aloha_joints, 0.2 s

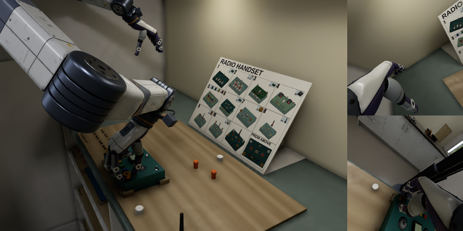R joints 24 61 -55 106 82 -98 -135, 291 -335 68, 1 1 -100, -99 13 -1, 23, tips 15 28 124, 24 66 126, 6 66 125, -10 40 63, -21 38 58. L joints 94 37 -107 90 -122 56 -114, 664 167 268, 0 0 -100, -100 1 0, 96, tips 15 12 123, 21 -106 124, 4 -106 125, -13 -106 122, -28 -104 102. Torso joints 886. Base. Camera 21 -934 509, 53 75 -39, 82 -58 0
[1.640, 0.648, -1.860, 1.570, -2.122, 0.979, -1.986, 1.00, 0.015, 0.012, 0.123, 0.021, -0.106, 0.124, 0.004, -0.106, 0.125, -0.013, -0.106, 0.122, -0.028, -0.104, 0.102, 0.415, 1.073, -0.959, 1.842, 1.438, -1.716, -2.359, 0.24, 0.015, 0.028, 0.124, 0.024, 0.066, 0.126, 0.006, 0.066, 0.125, -0.010, 0.040, 0.063, -0.021, 0.038, 0.058, 0.886, 0.000, 0.000, 0.000]

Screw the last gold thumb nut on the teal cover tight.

[1.640, 0.648, -1.860, 1.570, -2.122, 0.978, -1.986, 1.00, 0.015, 0.012, 0.123, 0.021, -0.106, 0.124, 0.004, -0.106, 0.125, -0.013, -0.106, 0.122, -0.028, -0.104, 0.102, 0.547, 1.031, -1.160, 1.914, 1.248, -1.836, -2.617, 0.24, 0.015, 0.028, 0.124, 0.024, 0.066, 0.126, 0.006, 0.065, 0.125, -0.010, 0.040, 0.065, -0.021, 0.038, 0.059, 0.886, 0.000, 0.000, 0.000]
